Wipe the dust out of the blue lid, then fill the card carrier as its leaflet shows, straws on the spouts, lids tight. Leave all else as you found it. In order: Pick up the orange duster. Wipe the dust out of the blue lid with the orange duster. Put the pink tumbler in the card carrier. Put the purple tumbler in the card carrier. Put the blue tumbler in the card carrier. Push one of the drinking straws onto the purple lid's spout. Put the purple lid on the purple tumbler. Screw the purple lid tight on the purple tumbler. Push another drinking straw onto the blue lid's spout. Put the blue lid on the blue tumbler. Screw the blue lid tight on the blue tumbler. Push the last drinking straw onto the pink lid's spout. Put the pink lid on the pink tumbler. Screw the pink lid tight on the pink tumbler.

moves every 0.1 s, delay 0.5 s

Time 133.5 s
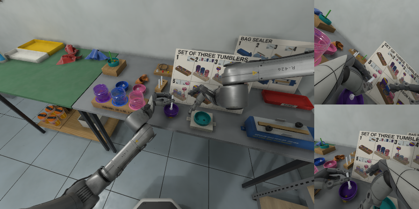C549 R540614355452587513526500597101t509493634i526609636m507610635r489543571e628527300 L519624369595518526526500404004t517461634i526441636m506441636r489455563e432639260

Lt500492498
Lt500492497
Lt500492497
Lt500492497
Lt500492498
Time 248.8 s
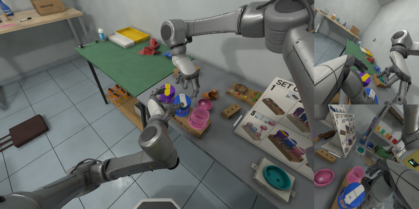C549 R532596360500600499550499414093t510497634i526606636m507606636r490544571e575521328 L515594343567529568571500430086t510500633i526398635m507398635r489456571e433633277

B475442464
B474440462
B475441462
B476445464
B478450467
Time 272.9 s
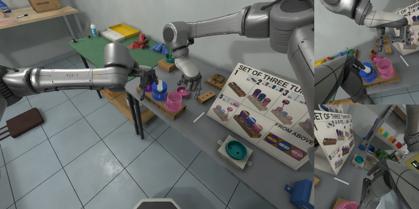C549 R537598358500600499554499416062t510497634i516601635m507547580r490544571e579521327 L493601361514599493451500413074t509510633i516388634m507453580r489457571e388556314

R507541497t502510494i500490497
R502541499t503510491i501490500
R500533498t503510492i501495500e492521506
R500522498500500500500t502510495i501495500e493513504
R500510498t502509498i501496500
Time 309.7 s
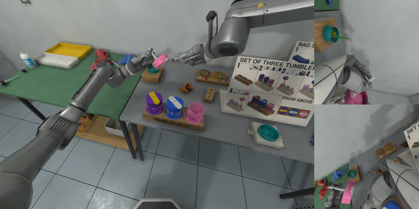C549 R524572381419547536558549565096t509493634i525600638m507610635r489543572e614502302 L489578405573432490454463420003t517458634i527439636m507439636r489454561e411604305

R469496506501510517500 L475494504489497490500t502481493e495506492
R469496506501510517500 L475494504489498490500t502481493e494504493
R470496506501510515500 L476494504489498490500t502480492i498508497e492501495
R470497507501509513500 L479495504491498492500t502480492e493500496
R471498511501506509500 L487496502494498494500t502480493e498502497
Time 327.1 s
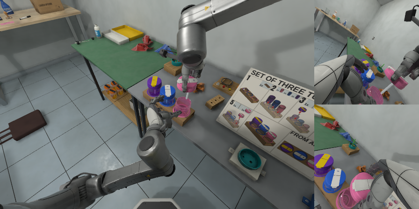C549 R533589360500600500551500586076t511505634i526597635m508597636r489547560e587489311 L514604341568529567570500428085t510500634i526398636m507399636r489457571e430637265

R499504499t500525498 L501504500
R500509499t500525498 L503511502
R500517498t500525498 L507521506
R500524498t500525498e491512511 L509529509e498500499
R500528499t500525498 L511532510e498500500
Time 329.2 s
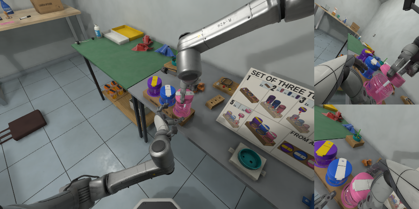C549 R534609361495599490551512585076t511505634i526597635m507597636r489547560e587502319 L521624348568529567570500428085t510500634i526398636m507399636r489457571e430638264

R496500493t500525498 L506502506
R497500495t500525498 L507503506e505497509
R498501496502500499500t500525498 L507502506
R498502496504500497500t500525498 L507502507
R497502496507500496500t500525498 L506502507
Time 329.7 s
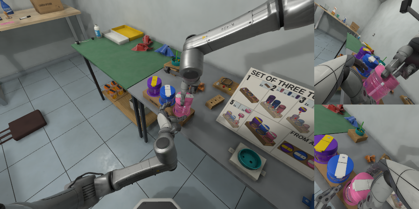C549 R534613360491598484550518585076t511505634i526597635m507597636r489547560e589506320 L525626352568529567570500428085t510500634i526398636m507399636r489457571e434638266

R497502496509500495500t500525498 L506502506
R498502497508500495500t500525498 L506502505
R499503498506500496500t500525498 L506502505
R500503500t500525498 L504501505
R501503501501500499500t500525498 L503501503
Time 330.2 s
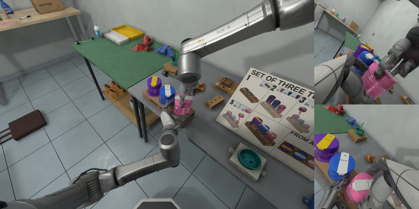C549 R533614359494599488551513585076t511505634i526597635m507597636r489547560e586505320 L529628355568529567570500428085t510500634i526398636m507399636r489457571e437637269

Rt500525498
Rt500525498
Rt500525498i498487500
Rt500525498
Rt500525498 Li500501500m500501500
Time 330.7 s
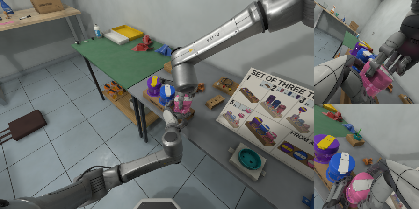C549 R533616359500600498551501586076t511505634i526597635m507597636r489547560e580505322 L532629359568529567570500428085t510500634i526398636m507399636r489457571e440636271

Rt500525498m501488498 Lt501497500i500505500m500505500
Rt500525498
Rt500525498 Li500505500m500505500
Rt500526498m500488499 Lt501497500i500505500m500505500
Rt500526498 Lt501497500i500505500m500505500
Rt500526498 Lt501497500i500505500m500505500
Rt500526498 Lt501497500i500499500m500500499
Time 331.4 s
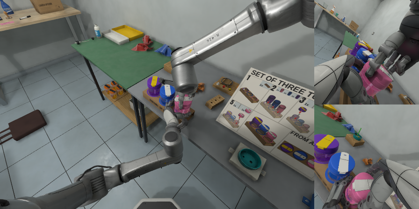C549 R533616359500600498551501586076t511505634i526597635m507597635r489547560e580505322 L532629359568530567570500428079t511497634i526402635m507402636r489457571e440636271

Rt500526498 Lt500490500i500505500m500505499r500500499
Rt500526498 L500499499t501476499i499512500m500512498r500500497
Rt500525498 Lt502465496i499519499m499518497
Rt500526498 Lt502466496r500500497
Rt500526498 Lt502465494i498519498m499519496r500500497
Rt500526498 Lt502465494r500500497
Rt500526498 Lt502465494r500500497
R500500499501502500500t499524499i498488500m500489499 Lt502465494r500499497
R500500499501511499500t499522499i498489500m500490499e489502504 Lt502465494r500499497
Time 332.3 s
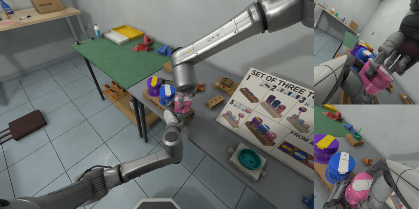C549 R533616359500600498551501586076t511505634i526597635m507597635r489547560e580505322 L532629359568530567570500428068t512492634i526408636m507408635r489457568e441636271

R500500499500523499500t499520499i498490500m500491499 Lt502465495r500499497
R499500500500537499500t499520499 Lt502465495
R499500500500546499500t499519499i499491500m500492499 Lt501465495i499518498r500499498
R499500499500550499500t499519500 Lt501465494
R500501499500551499500t499518500i499492501m501493500e482524510 Lt501465494r500498499
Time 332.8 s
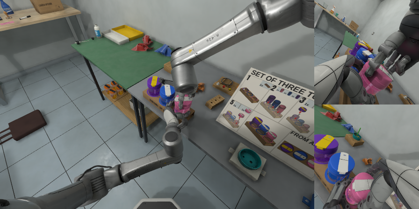C549 R533616359500600499556501583076t511505634i526597635m507596635r489547560e578505323 L532629359568529567570500428067t512492634i525408636m507408635r489456563e440636271

R500500499500551499500t499518500 Lt501465494
R500500499500551499500t499518500 Lt501465494
R500501499500551499500t499518500i499493500 Lt501465494
R501501500500551499500t499518500 Lt501465495
R501501499500552499500t499518500 Lt501465495m500518497
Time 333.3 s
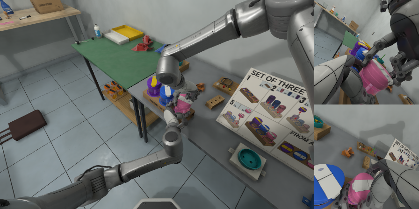C549 R533616359500600499598500518076t511504634i526596635m507596635r489547560e569514327 L532629359569529567570500428068t512492634i526409636m507408635r489454561e441636271

R501501499500552499500t499518500e510523503 Lt501465495
R501501499500551499500t499517500 Lt501464495
R501501500500551500500t499518500 Lt501464494
R501501499500551500500t499517500 Lt501464494
R501501499500552500500t499517500 Lt501464494
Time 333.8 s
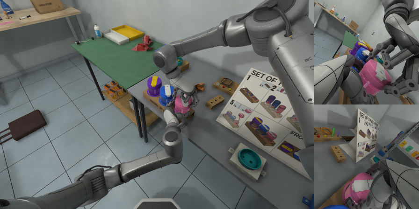C549 R533617359500600499580499439076t511504634i526596636m508596636r489547560e568524330 L532629359569529567570500428068t512492634i526409636m507409635r489453560e441636271

R501501499500552500500t499517500 Lt501464494
R501501499500550500500t500517500e540502487 Lt501464494
R502501499500544500500t500517500 Lt501464494
R501500499500535500500t500517500 Lt501464494
R501500499501521501500t500517499m500493499 Lt501464494
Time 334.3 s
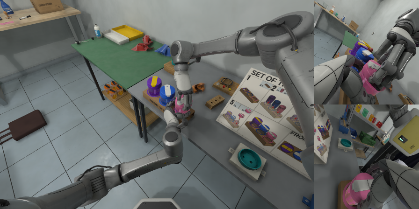C549 R533617359501600498490499400076t511504634i526597636m508596636r489547560e583534328 L532629359569530566570500428067t512493634i526409635m507409635r489453560e441636271

R501500499501509501500t500517499 Lt501464494
Rt500517499 Lt501464494
Rt500516500i498491500m500491500 Lt501463494
Rt500513500i499493500m500493500 Lt501463495
R500500498t500505500i500497500m500497500 Lt501463495m499517497
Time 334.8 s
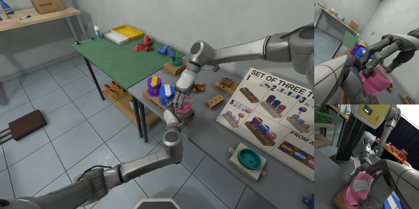C549 R533617359500600498430499429076t511505634i526597635m508597636r489547560e599533322 L532629359569530567569501428067t511493634i526410635m507409635r489453560e440636271

R500500498501500500500t500499500i501500500m500501500 Lt501463494
Ri500501500 Lt501463494
Ri500501500m500501500 Lt501463494
Rt500499500i500501500m500501500 Lt501463494
R499499498t500498500i500503500m501503500 Lt501463494
R499493499t499493500i500506500m501506500r500499503 Lt501463494
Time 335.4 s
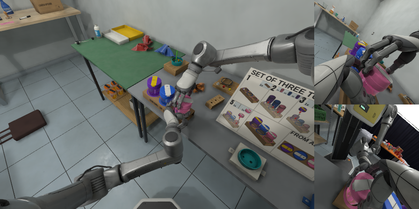C549 R533617359499600499428499430078t511504633i526598635m507598635r489547560e600533322 L532629359569529567570501428068t511493634i526410635m507409635r489453560e440636271

R499485499t499493500i500506500m500508500r500498506 Lt501464494
R499481499i499503500m499504500r500497507 Lt501464494
R499482499501499500500t500499500r500498507 Lt501464494
R499487499501489500500m500499500r500499505 Lt501464494
R499494499500476500500m500499500 Lt501464494
R498499499500463499500 Lt501464494
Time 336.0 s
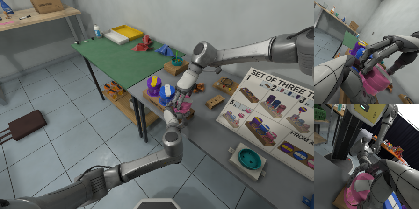C549 R533616359499600499428499430089t510499633i526604635m508604635r489546562e600531321 L532629359568529567570500428067t512493634i526409635m507409635r489453560e440636271

R498500499500454499500r500500501 Lt501464494
R498499499500450499500e454500516 Lt501464494
R498499499500450499500 Lt501464494
R498499498500449498500 Lt501464494
R499499498500449498500 Lt501464494
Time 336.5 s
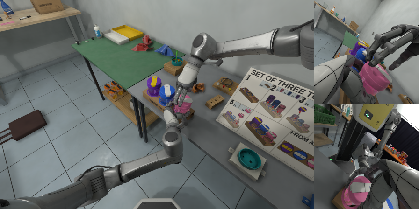C549 R533610359499600500446500416094t510496633i525606635m507606635r489543570e594530324 L532629359568529567570500428067t512493634i526409635m507409635r489453560e440636271

R499499499500449499500e470485503 Lt501464494
R499499499500449499500 Lt501464494
R499498498501449499500 Lt501464494
R499498498501449499500 Lt501464494
R499499499500449499500 Lt501464494
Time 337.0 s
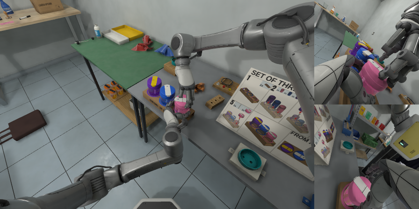C549 R533610359499600500533500406094t510496633i525606635m507606635r489543571e576527329 L532629359568529567570500428067t512493634i526409635m507409635r489453560e441636271

R500499499500449499500 Lt501464494
R500499499501449499500e504477492 Lt501464494
R500498499501449500500 Lt501464494
R499498498500449500500 Lt501464494
R499499498500450500500 Lt501464494
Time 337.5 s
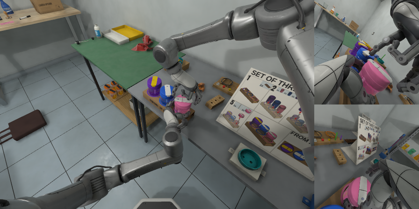C549 R533610359499600500595501469094t510496633i525606635m507606635r489543571e570516328 L532629359568529567570500428067t512493634i526409635m507409635r489453560e441636271

R500499498501457500500 Lt501464494
R500500498501466500500e519492492 Lt501464494
R499505499500480500500 Lt501464494
R499512499 Lt501464494
R499517499 Lt501464494
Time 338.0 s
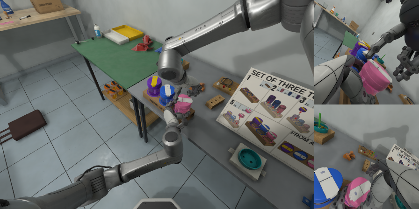C549 R533610359500600500581500558094t510496633i525606635m507606635r489543571e577505323 L532629359568529567570500428067t512493634i526409635m507409635r489453560e441636271

R499517499 Lt501464494
R500510498 Lt501464494
R500503498 Lt501464494
Lt501464494
R499499499 Lt500464494
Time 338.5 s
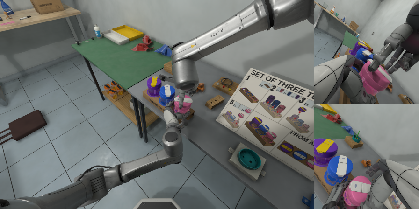C549 R533614359500600500551500586094t510496633i525606635m507606635r489543571e581506322 L532629359568529567570500428067t512493634i526409635m507409635r489453560e440636271

Lt500464494
Lt500464494m499517496
Rt501504500i500496500m500497500 Lt500464494
Rt501506500i500494500m500495500 Lt500464494
Rt501506500i500494500 Lt500464494
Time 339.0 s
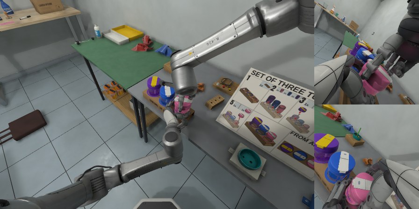C549 R533618359500600500551500586094t510496633i525606635m507606635r489543571e581508323 L532629359568529567570500428067t512493634i526409635m507409635r489453560e440636271

Rt501506500i500494500m500495500 Lt500464494
Rt500501500i500494500m500495500 Lt500464494
Ri500499500m500495500 Lt500464495
Rm500495500 Lt500464495
Rm500499500 Lt500464494
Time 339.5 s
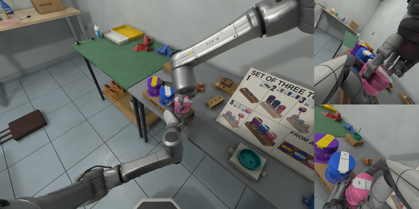C549 R533618359500600500551500586084t510501633i525600635m507602635r489543571e581508323 L532629359568529567570500428067t512493634i526409635m507409635r489453560e440636271

Rt501515501i500492501m500495500r500500499 Lt500464494
Rt502529499i499485500m500489498r500500497 Lt500464494
Rt503540496i499480499m500482497 Lt500464495
Rt502538496r500500497 Lt500464495
Rt502539495i498480499r500500497 Lt500464494
Rt502539495i498481499r500500497 Lt500464494
Rt502539495r500500497 Lt500464494
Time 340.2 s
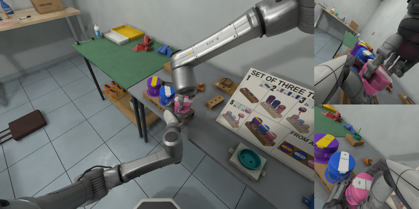C549 R533618359500600500551500586078t511502634i526597635m507597635r489543570e581508323 L532629359568529567570500428067t512493634i526409635m507409635r489453560e440636271

Rt502538495r500501497 Lt500464494
Rt502538495r500501497 Lt500464494
R500499499501506500500t502538495r500501497 Lt500464494
R500499499501518500500t502538495 Lt500464494
R499500500500532500500t503538495r500501498 Lt499464494
R499500500500545500500t503538495e474518511 Lt499464494
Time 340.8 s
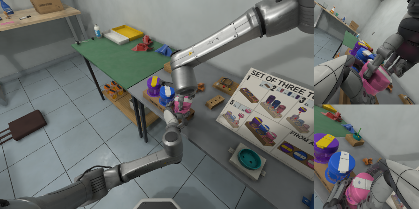C549 R533618359500600500551500586077t511503634i526597635m507596635r489544565e581508323 L532629359568529567570500428067t512493634i526409635m507409635r489453560e440636271

R499500500500553499500t503538495r500502499 Lt499464494
R499500499500555499500t503538495 Lt499464494
R500500499500555500500t503538495 Lt499464494
R500501499500555500500t503538495 Lt499464494
R500501500500555500500t503538495 Lt499464494
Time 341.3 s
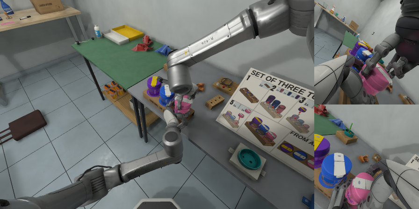C549 R533618359500600500576500565077t511503634i526596635m507596635r489545561e575512326 L532629359569530567570500428067t512492634i526409635m507409635r489453560e440636271

R500501500500556500500t503538495e500526505 Lt499464494
R501501500500556500500t503538495i498480499 Lt499464494
R501501499500555500500t503538496 Lt499464494
R501501499500555501500t503538495 Lt499464494
R501502500500555501500t503538495 Lt499464494
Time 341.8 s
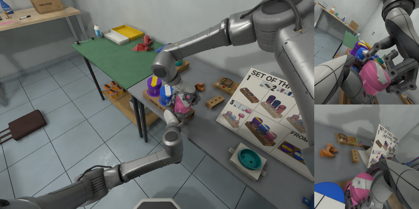C549 R533618359500600500596500472077t511504634i526597635m507596635r489547560e570525330 L532629359569530567570500428067t512492634i526409635m507409635r489453560e441636271

R501501500500552501500t503538496 Lt499464494
R502501500501544500500t503538496 Lt499464494
R501501499501534500500t503538496m499482498 Lt499464494
R501501499501525501500t503538496 Lt499464495m500518496
R501501500501522501500t503538495e518502494 Lt499465495
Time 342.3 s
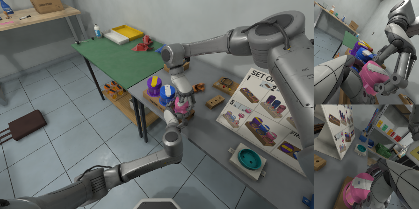C549 R533618359500600499528499404077t511504634i526597635m507596635r489547560e579536330 L532629359569530567570500428067t512493634i526409635m507409635r489453560e441636271

R501501500500524500500t503537495 Lt499465495m499518496
R501501500500525500500t503537495 Lt499465495
R502501500500523500500t504537496 Lt499465495
R502500501501518500500t504536496m497480497 Lt499465495
R502500501501512500500t504536496i495480499 Lt499465495
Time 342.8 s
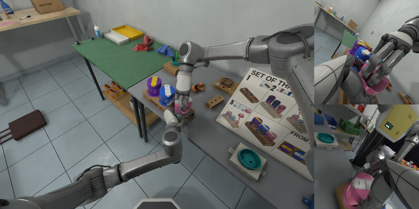C549 R533619359500600500468500405077t511504634i528597635m509597635r489547560e591538326 L533629359570530565568500426067t512492634i527409636m508408636r489453560e439635271

Rt504536496 Lt499465495
Rt505536496 Lt499465495
Rt505537496 Lt499465495
R500501500500503500500t502521499i497489500m498489499 Lt499480499i499510499m499510498
R500501500500501500500t500502500i500499500m500499500 Lt500498500i500501500m500501500
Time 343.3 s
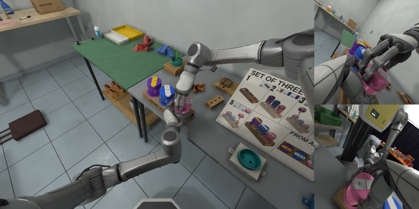C549 R533619359500600500441500419076t511505634i528597635m510597635r489547560e597538323 L532630359571530564567500426067t512492634i527409636m508409636r489453560e439636271

R500501500500501500500t500499500i500501500m500501500 Lt500501500i500499500m500499500
hold
R500500499t500500501i500501500m500501500 Lt500499500i500499500m500499500
Rt500499500 Lt500500499i500499500m500499500
R500498499t499496500i500504500m500504500 L498498498t499503500i500496500m500495500
R499493499t499494499i499507500m499508500r500498505 L495497495t499506500i499491500m500493499r500502505
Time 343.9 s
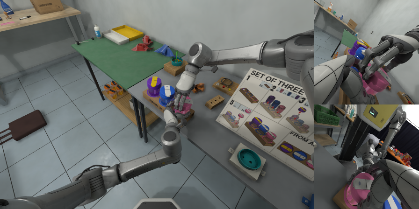C549 R533619359499600499441499419079t511503634i528598635m510598635r489547560e597538324 L532630359570530565568500427070t511494633i527408636m508408636r489453560e439636271

R499486499i498506500m498508500r500497507 L490495490t499506501m499492500
R499479498t500497500m498504500r500497507 L485492485t500503500i499496499m499495499r500501506e486504494
R498472498m498499500r500499506 L482485483r500501506e484503494
R498466498t500500501 L482475482t500499500r500501505e487502495
R499460499t500501500r500500503 L482465483r500501504e491500498
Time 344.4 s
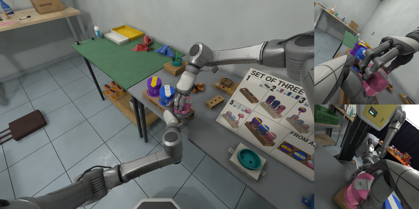C549 R533619359499600499440499420083t510501634i528600635m510601635r489547560e598538323 L532629358569529567570500428074t511495633i527405636m508406636r489453560e440636271

R500455499 L483457483e496499502
R499457499 L484452484e500498506
R499467499 L485450484t500499500e504497509
R499480499 L487456486m500501500e507497509
R499491499 L490467490e507497508
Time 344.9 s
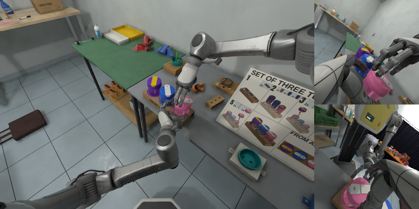C549 R533607359499600500440499420095t510495634i526606635m507606635r489544570e599531322 L525623352568530567570500428086t510501633i525399635m507398635r489456569e434637267

L494479494e505498507
L497489497
hold
hold
hold
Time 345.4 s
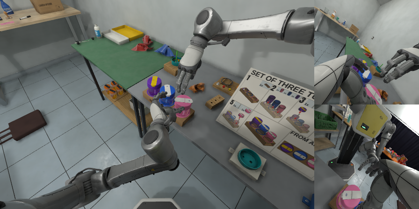C549 R533589359499600500440499420093t510496633i526606635m507606635r489543571e600522320 L516600344569530566570500428085t510500634i525398635m507398635r489456571e434636269

hold
hold
hold
hold
hold
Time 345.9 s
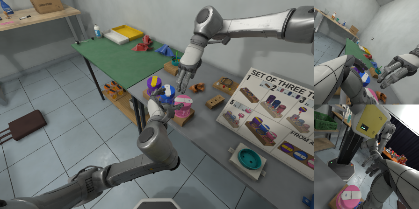C549 R533588359499600499440499420093t510496633i526606635m507606635r489543571e600521320 L515594342568529567570500428085t510499634i525398635m507399635r489456571e435636271

hold
hold
hold
hold
hold
